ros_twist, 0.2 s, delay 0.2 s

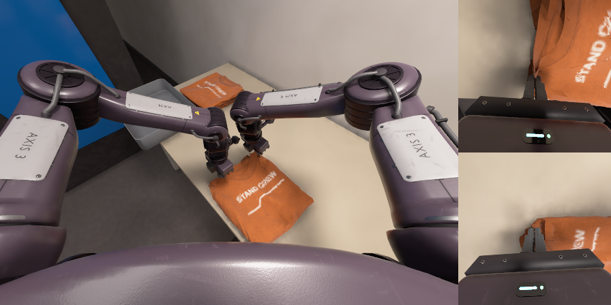R 533 -133 71, 15 -28 -95, -77 -64 7, 2. L 428 27 56, -3 -2 -100, -77 -64 4, 2. Base. Head 0 55. Camera 115 -11 654, 58 1 -82, 0 -100 -1

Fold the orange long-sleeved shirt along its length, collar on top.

right_twist: {linear: {x: 0.000, y: 0.000, z: 0.000}, angular: {x: 0.00, y: 0.00, z: 0.00}}
right_gripper: {position: 0.000}
left_twist: {linear: {x: -0.007, y: 0.001, z: 0.012}, angular: {x: 0.05, y: -0.05, z: 0.00}}
left_gripper: {position: 0.001}
cmd_vel: {linear: {x: 0.000, y: 0.000}, angular: {z: 0.00}}
head: {pan: 0.00, tilt: 0.00}
